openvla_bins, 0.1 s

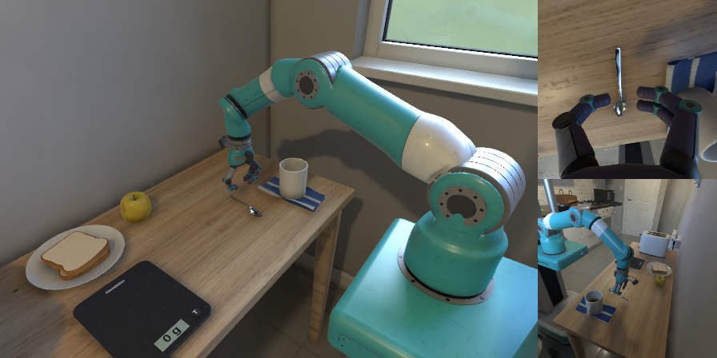R -71 17 919, 2 82 57, 72 -41 56, 30, tips 0 -27 109, 10 17 108, -10 17 108. Camera 564, 0 -84 -54

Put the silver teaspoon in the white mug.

126 127 129 126 132 132 53 128 128 128 128 128 128 128 128 128
